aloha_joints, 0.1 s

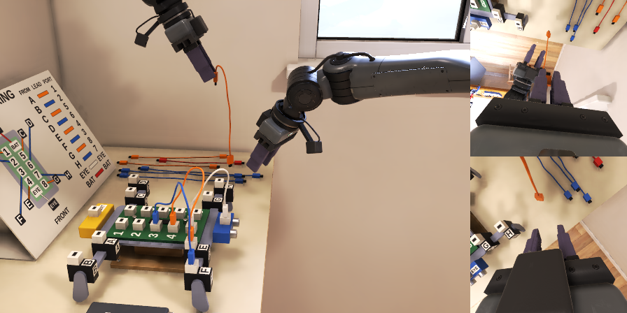R joints 19 14 -59 84 -31 -46 32, 398 80 106, 26 43 -87, 87 -49 2, 33. L joints 44 54 -53 103 -73 -2 37, 439 197 289, 0 -50 -87, 100 0 0, 13. Torso joints 662. Base. Camera -531 21 504, 92 11 -38, 12 -99 0
[0.764, 0.937, -0.933, 1.804, -1.280, -0.039, 0.641, 0.14, 0.331, 0.242, -1.035, 1.473, -0.536, -0.802, 0.554, 0.35, 0.662, 0.000, 0.000, 0.000]

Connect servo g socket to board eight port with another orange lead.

[0.763, 0.937, -0.933, 1.805, -1.280, -0.039, 0.641, 0.00, 0.321, 0.216, -1.055, 1.464, -0.453, -0.839, 0.567, 0.35, 0.662, 0.000, 0.000, 0.000]
